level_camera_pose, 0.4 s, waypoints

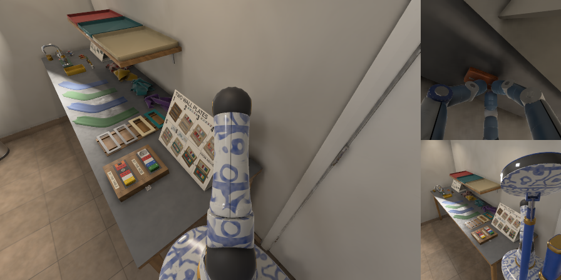R 83 718 685, -4 96 29, -77 -22 60, 7, tips 0 -15 144, 9 5 146, -8 5 146. Base. Head -39 45. Camera 743, 0 70 71, 100 0 0
R521680421496596529423478560007t500500500i500500500m500500500 B500500500 E500500

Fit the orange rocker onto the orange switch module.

R525680412491597525424478561017t500483506m499500500
